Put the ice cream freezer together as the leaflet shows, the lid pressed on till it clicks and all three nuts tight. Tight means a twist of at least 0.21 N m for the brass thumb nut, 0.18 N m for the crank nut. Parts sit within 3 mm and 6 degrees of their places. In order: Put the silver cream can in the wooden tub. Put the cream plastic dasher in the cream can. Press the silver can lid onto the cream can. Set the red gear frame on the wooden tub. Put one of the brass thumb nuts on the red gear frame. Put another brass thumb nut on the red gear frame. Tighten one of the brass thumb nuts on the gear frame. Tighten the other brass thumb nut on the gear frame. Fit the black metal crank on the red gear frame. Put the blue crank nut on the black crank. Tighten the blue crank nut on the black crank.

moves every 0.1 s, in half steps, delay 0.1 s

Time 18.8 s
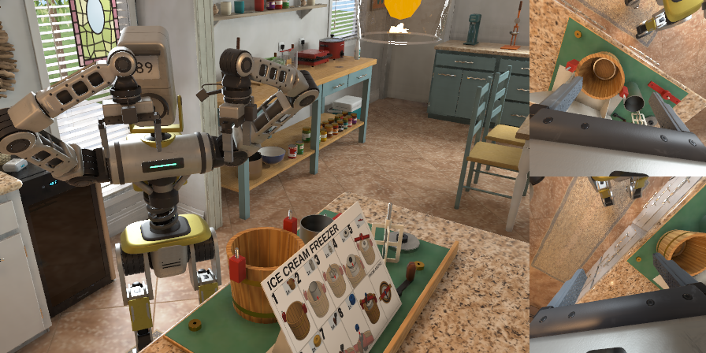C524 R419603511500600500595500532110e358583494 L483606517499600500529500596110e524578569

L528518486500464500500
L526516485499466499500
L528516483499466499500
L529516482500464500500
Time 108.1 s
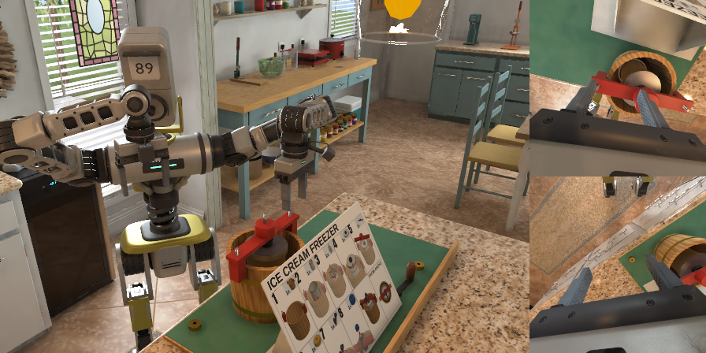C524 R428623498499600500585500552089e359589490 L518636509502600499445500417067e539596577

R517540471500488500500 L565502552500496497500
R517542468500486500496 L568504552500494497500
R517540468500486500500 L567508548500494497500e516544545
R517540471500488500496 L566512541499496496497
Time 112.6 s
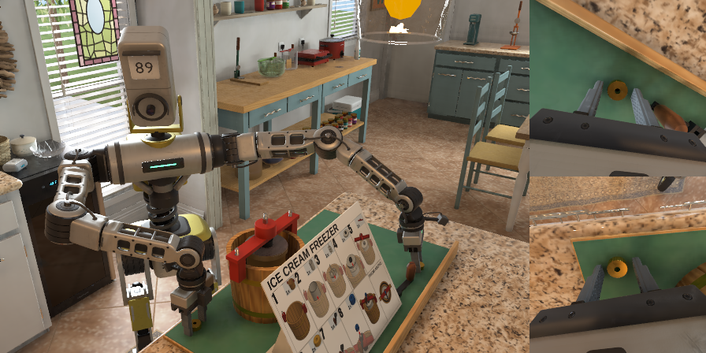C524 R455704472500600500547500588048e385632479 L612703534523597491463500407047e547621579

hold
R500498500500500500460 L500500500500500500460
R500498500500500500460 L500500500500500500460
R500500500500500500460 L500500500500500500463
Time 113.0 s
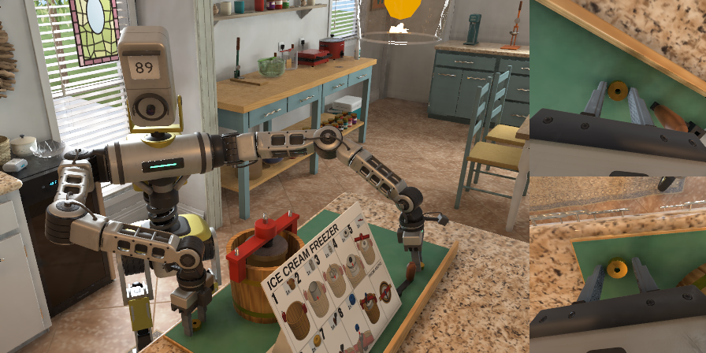C524 R455704472500600500547500588032e385632479 L612703534523597491463500407031e547621579

R500500500500500500490
R500500500500500500490
R500500500500500500490
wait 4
R500496500 L500496500
R499492499 L499492501
R496486498 L497486503
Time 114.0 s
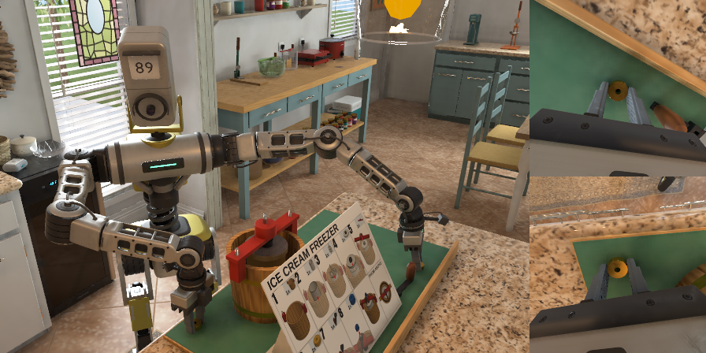C524 R455703472500600500547500588031e385632479 L612702534523597491463500407031e547621579

R494482500 L496482501
R496476498 L496476501
R496474498 L496474501
R496474498 L497476500
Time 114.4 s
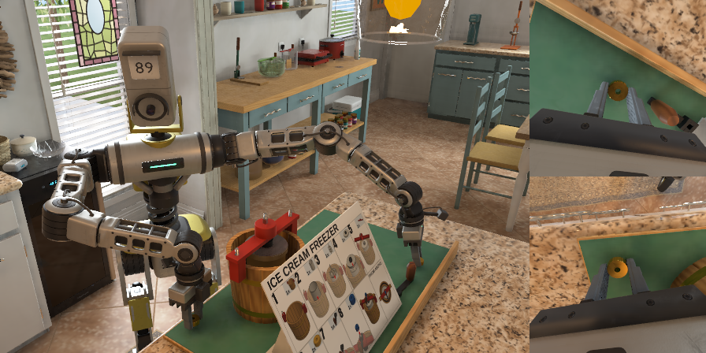C524 R454699472500600500547500588031e384630478 L611698534523597491463500407031e547619581

R496476498 L497478500
R497480500 L497480503
R497484500 L497482503
R497490500
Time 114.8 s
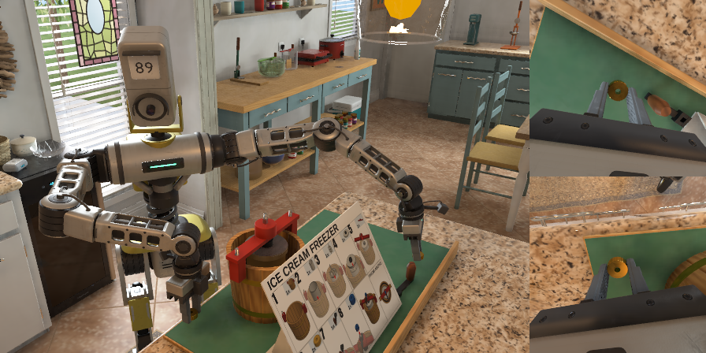C524 R453694472500600500547500588031e383627478 L611693534523597491463500407031e546616583

hold
hold
hold
R500490500 L490490501500496500500
R500480500 L480480504500492500500
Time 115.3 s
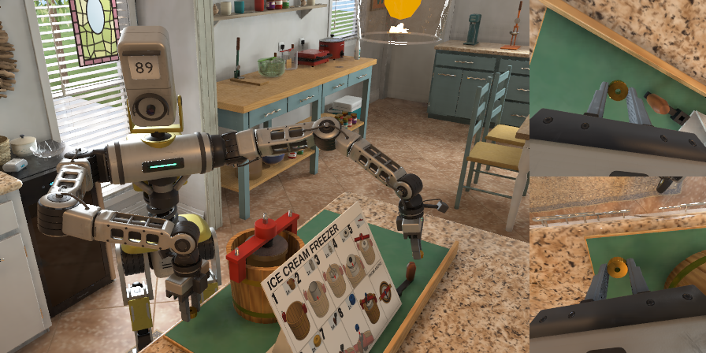C524 R453693472500600500547500588031e382627478 L611693534523597491463500407031e546616583

R499470501 L467468508500488500500e494470532
R497464503500502500500 L458462510500484500500
R496462501 L455458510500482500500
R496460501e494474502 L454458511500482500500
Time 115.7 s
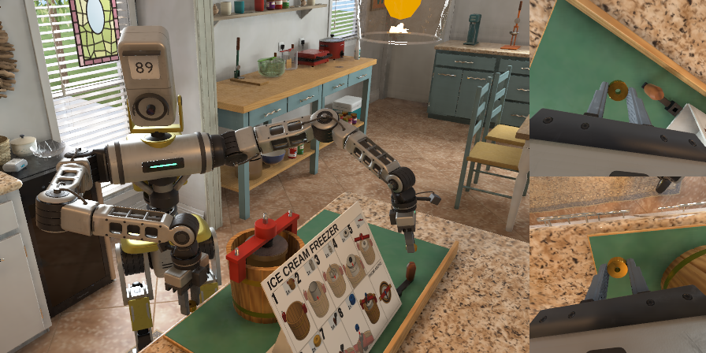C524 R453688472500600500548500588031e382624478 L604687536524597493472500404031e545610590

R497460503 L454456511500482500500
R497460503500502500500 L452456513501482501500e484464527
R496460501 L451456511501482501500
R496462501 L453458510501482501500
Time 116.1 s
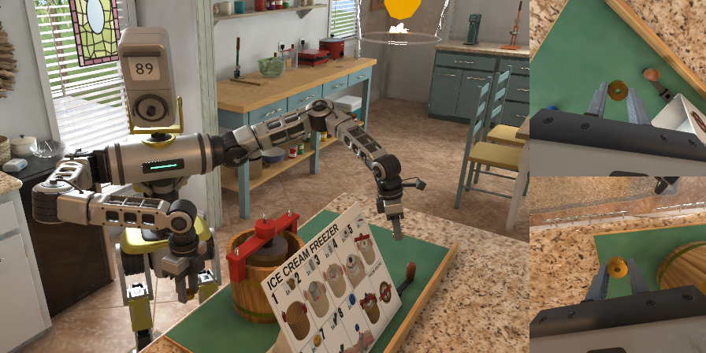C524 R452679472500600500549500587031e380618479 L594677538525597496485500401031e542604598

R496462501 L453460507500480500500
R496460501500502500500 L452462503500478500500
R494460502 L449462500500476500500
R497460503 L448464498501476501500
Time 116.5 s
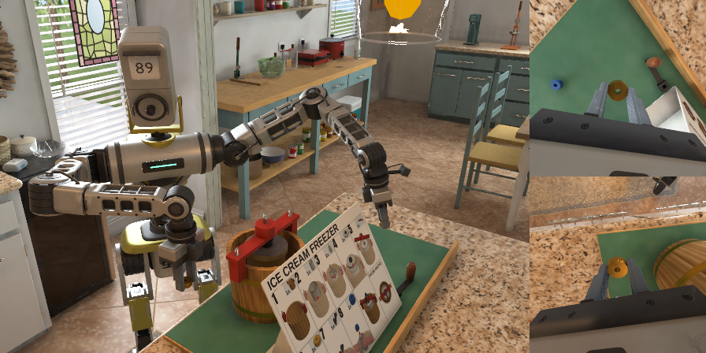C524 R451671473500600500549500587031e379614479 L584669540525597500500500400031e538595601

R502462506 L446464500500476503500
R507462507500502500500 L448466501499476501500
R509464510 L446464500500476500500
R511466512500502500500 L445464498501476501500
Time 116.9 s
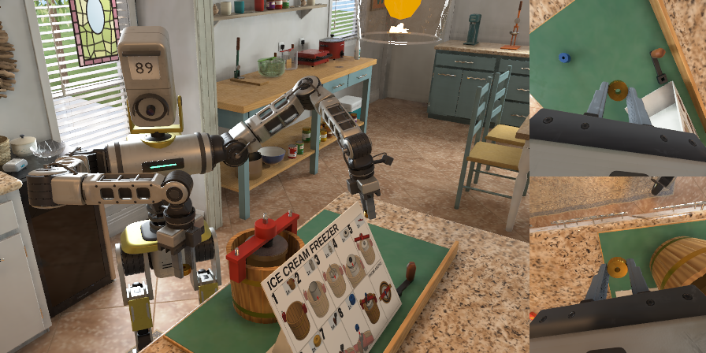C524 R451663473500600500550500587031e379610480 L573662539524597504516500401031e533588602

R513468515500502500500 L446464497500476500500
R513468518 L448466498500476500500
R513468518500502500500 L448468498500476500500e480478496
R516470518500502500500 L445472495501476501500e492492499
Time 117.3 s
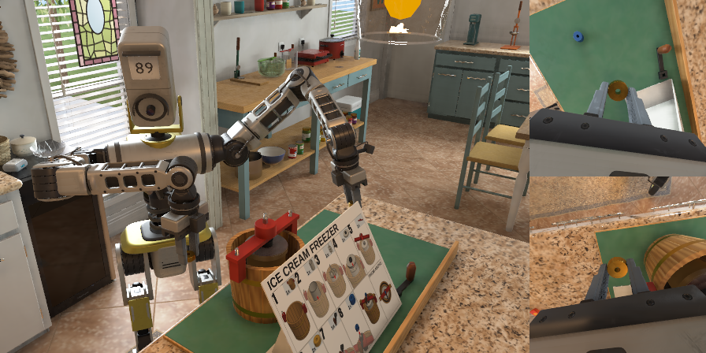C524 R453656476500600500551500586031e382607482 L562654539524597508534500406031e528580601

R517472517500502500500 L444476494501478501500e497498500
R520472517500502500500 L444478491500478500500e500500497
R523474517500502500500 L441480488499478501500e501498492
R525478516500502500500 L440484486500478503500e502500487
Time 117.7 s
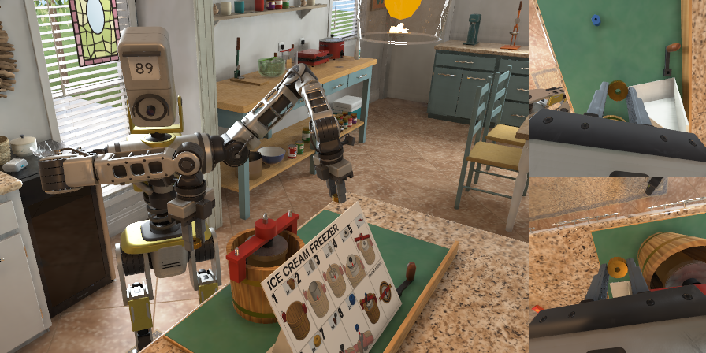C524 R458648481500600500553500585031e386604484 L548647538521597513552500415031e526579601

R530484513500502500500 L440488486501480501500e503498482
R535490509500502500500 L440490484500480500500e503498479
R537494502 L440492481500478500500
R536498498500502500500 L443494478500480500500e495490467
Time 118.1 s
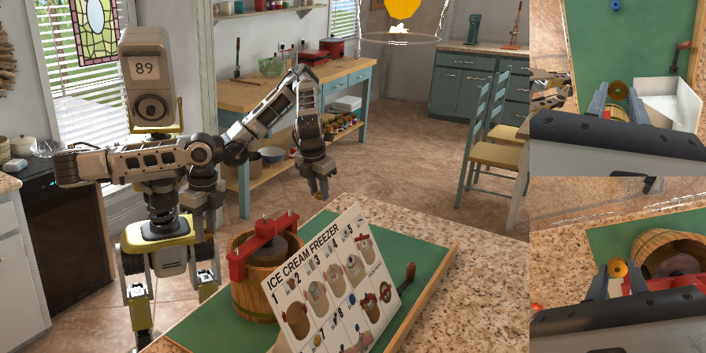C524 R464645484500600500554500584031e393602487 L535644534519597516565500424031e526578597

R530502492 L450496477500486500500e503500470
R526504490 L460500479499490501500
R519502491 L471502483499492501500e499496477
R510500494 L481502488
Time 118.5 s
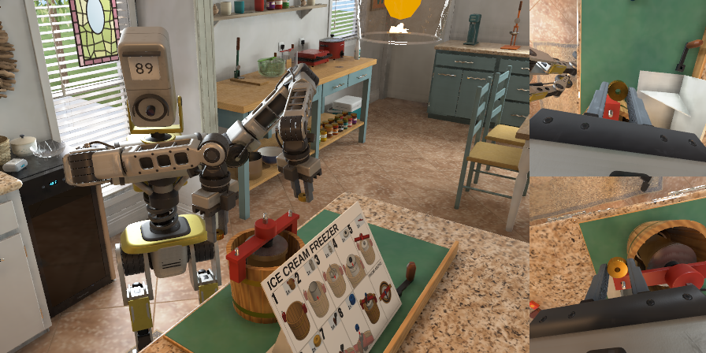C524 R471645482499600500555500584031e401603490 L524644530517597518574500432031e525577590

R506500498 L492502494
hold
hold
hold
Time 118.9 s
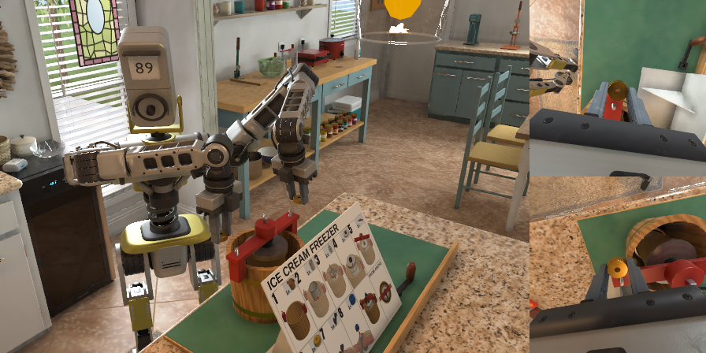C524 R473645482500600500555500584031e403603491 L522644528516597518575500434031e525576588

R509498492
R518498487
R525500483
R528502480
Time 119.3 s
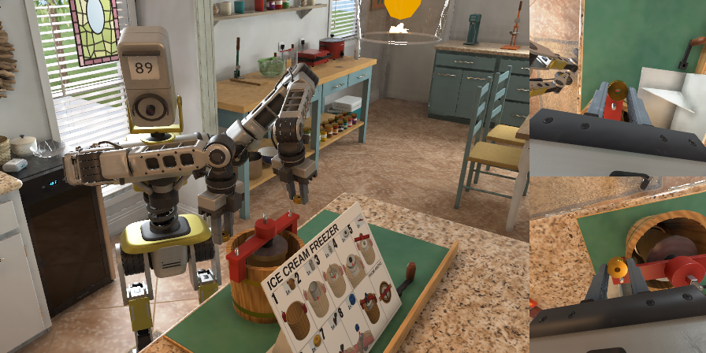C524 R474645480500600500555500584031e405603492 L522644528516597518575500434031e525576588

R528502480 L500500500
R524502482
R519504486
R513504491
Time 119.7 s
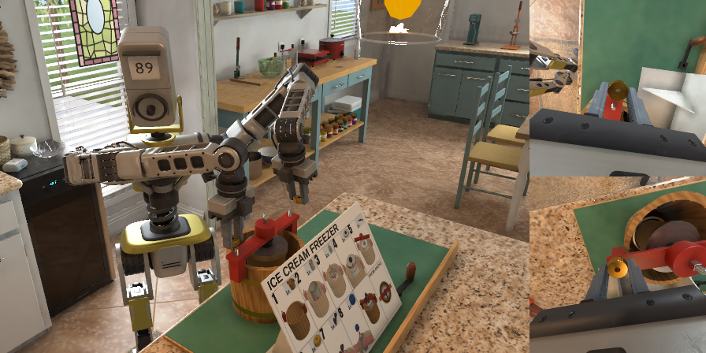C524 R480645476499600500555500584031e413605497 L522644528516597518575500434031e525576588

R506502495
hold
hold
hold
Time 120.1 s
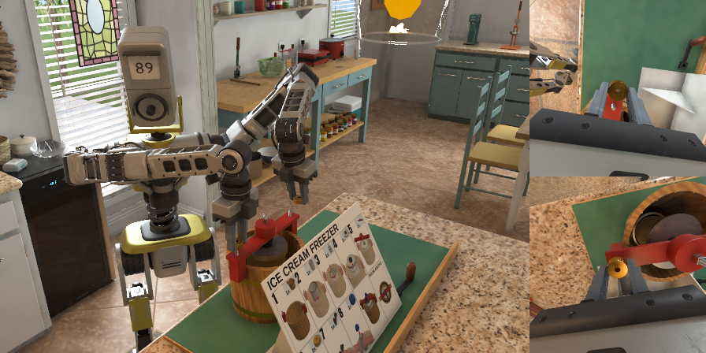C524 R482646475499600500555500584031e416606499 L522644528516597518575500434031e525576588

R501500499
R503502497
R501504499
R500504500
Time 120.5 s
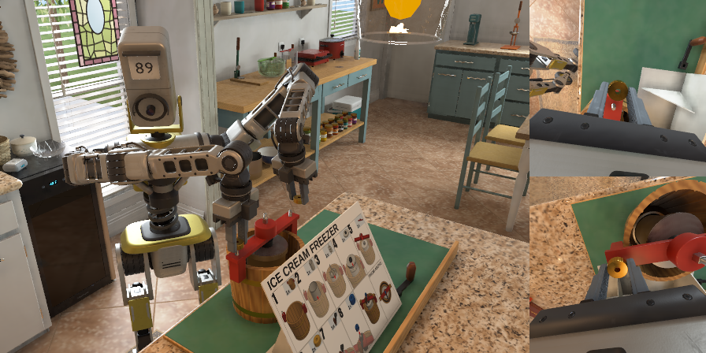C524 R482646474500600500555500584031e417607500 L522644528516597518575500434031e525576588

R500504500
R500504500
R500504500
R499504499
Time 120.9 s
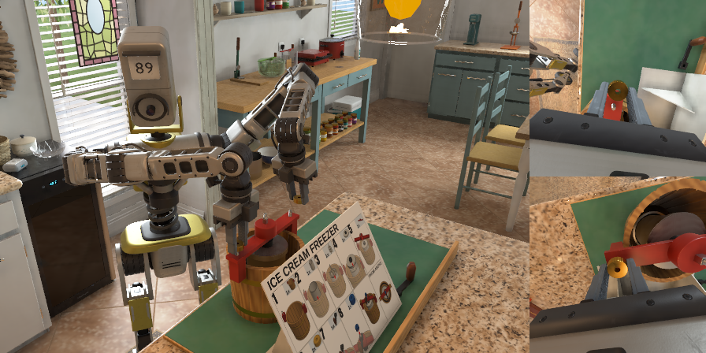C524 R482647474500600500555500584031e417607499 L522644528516597518575500434031e525576588

R499504499
R500506500
hold
hold
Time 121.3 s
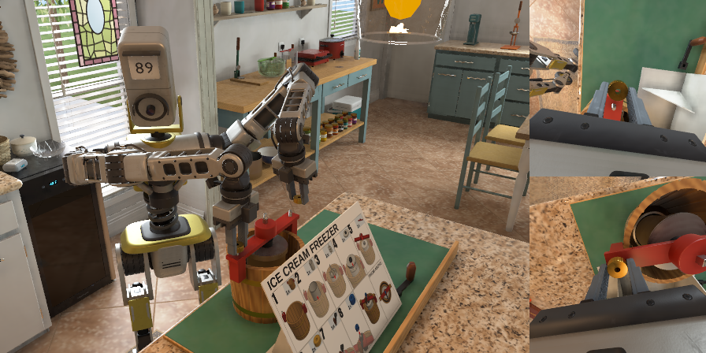C524 R482648474500600500555500584031e416607499 L522644528516597518575500434031e525576588

hold
R499502499
R499504499
R500506500
R500506500
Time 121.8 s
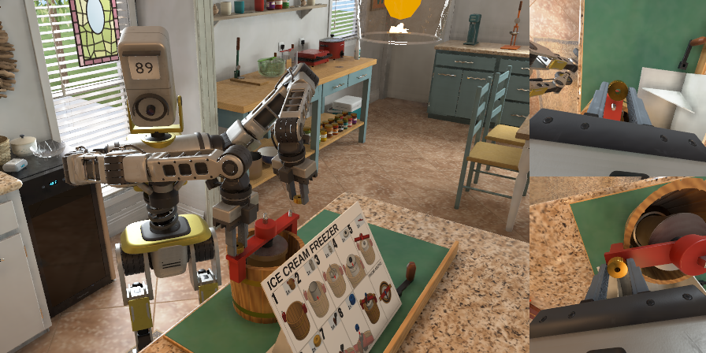C524 R482649474500600500555500584031e416608498 L522644528516597518575500434031e525576588

R500506500
R501504499
hold
hold
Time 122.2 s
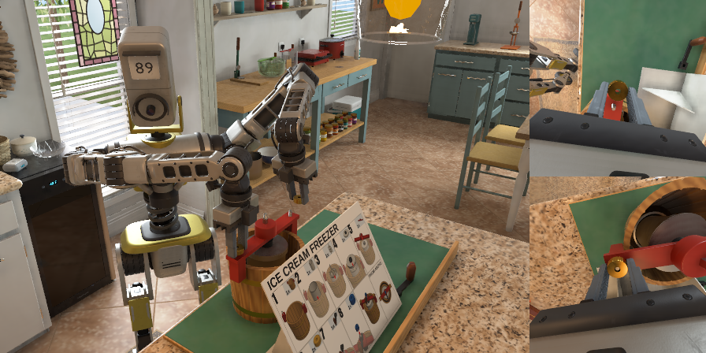C524 R482650474500600500555500584031e416608498 L522644528516597518575500434031e525576588

hold
R501502499499512499500
R500504500499528499500
R499504499500552500500
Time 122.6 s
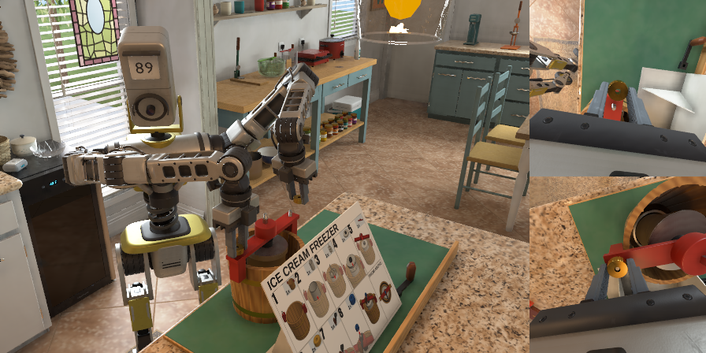C524 R482650474500600500560500580031e416608498 L522644528516597518575500434031e525576588

R501504499500576500500
R501504499500586500500
R501504499500588500500
R501504499500590500500
